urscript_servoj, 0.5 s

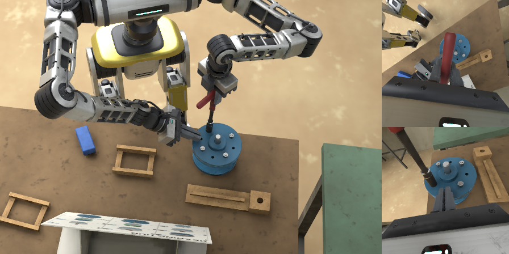R joints 93 17 -135 115 -25 -26 114, 357 84 896, 25 80 -55, 96 -30 1, 3. L joints 83 40 -67 123 95 -109 -163, 341 131 1063, 0 0 -100, 92 40 0, 19. Torso joints 448. Base. Camera 1249 -288 2466, -50 20 -84, 28 96 6
servoj([1.6177, 0.2991, -2.3481, 2.0058, -0.4310, -0.4502, 1.9941]) # right
rq_move(248) # right
servoj([1.4416, 0.6980, -1.1651, 2.1533, 1.6657, -1.8939, -2.8491]) # left
rq_move(210) # left
set_torso([0.448])
set_base([0.000, 0.000, 0.0000])

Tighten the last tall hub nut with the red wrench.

servoj([1.5966, 0.2896, -2.3562, 1.9830, -0.4343, -0.4444, 1.9936]) # right
rq_move(240) # right
servoj([1.4789, 0.7119, -1.2237, 2.1558, 1.6701, -1.8485, -2.7042]) # left
rq_move(254) # left
set_torso([0.453])
set_base([0.000, 0.000, -0.0002])
